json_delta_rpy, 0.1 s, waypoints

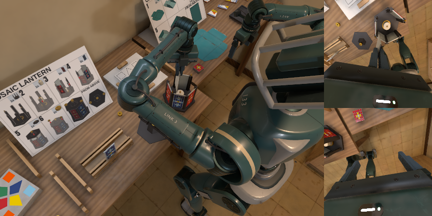R 343 -293 233, 0 0 -100, 0 -100 0, 110. L 405 35 267, -6 6 -100, -60 -80 -1, 5. Base. Camera 18 544 1039, 34 -38 -86, -67 -74 6

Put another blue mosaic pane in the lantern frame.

{"right": {"position": {"x": -0.2, "y": 0.1, "z": 0.4}, "rotation": {"roll": 0.1, "pitch": 0.0, "yaw": 0.0}}, "left": {"position": {"x": -4.0, "y": -17.5, "z": -0.6}, "rotation": {"roll": -0.4, "pitch": -0.3, "yaw": -1.4}, "grip": 0.00}, "base": {"forward": -0.5, "left": 0.3, "turn_left": 0.0}}
